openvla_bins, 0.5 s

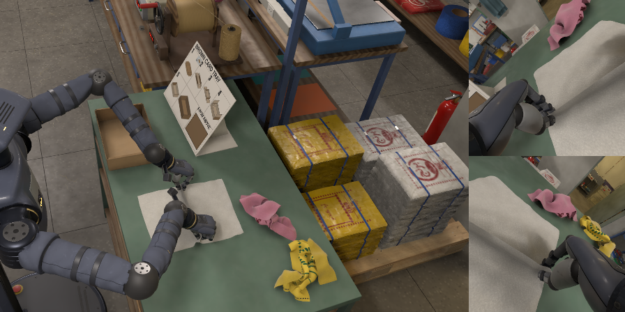R -113 279 1678, -11 69 72, 93 -18 32, 0, tips 16 35 124, 21 48 125, 8 48 125, -10 40 63, -21 39 57. L -195 116 1821, -11 69 71, -93 17 -32, 0, tips 14 -33 125, 22 -47 124, 3 -48 125, -10 -40 61, -21 -39 55. Base. Camera 2270, 11 -69 -72

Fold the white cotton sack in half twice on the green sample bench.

131 107 106 128 128 128 0 128 128 128 128 127 127 128 127 127 128 129 125 128 128 126 132 108 107 128 128 128 0 128 128 128 128 128 128 128 128 128 128 127 125 127 127 126 128 128 128
